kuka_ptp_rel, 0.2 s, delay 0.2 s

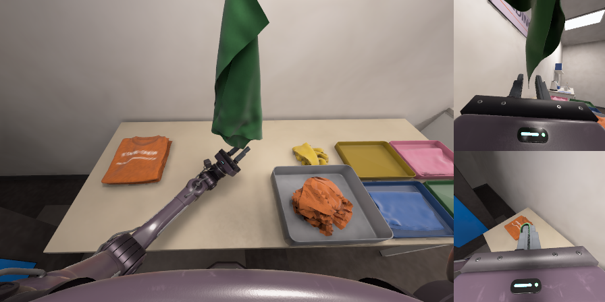R joints 120 39 -65 87 -71 19 -76, 545 -31 747, 49 72 -50, 83 -56 0, 2. L joints 19 10 -41 66 -9 50 19, 569 -72 264, 48 -73 50, -84 -55 0, 25. Torso joints 850. Base. Head 0 50. Camera 133 -1 762, 64 0 -77, 0 -100 0

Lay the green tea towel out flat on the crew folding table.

R: GRIP(3.1)
L: PTP_REL {A1 -0.04, A2 0.03, A3 0.01, A4 0.11, A5 -0.01, A6 -0.13, A7 0.02}
L: GRIP(17.1)
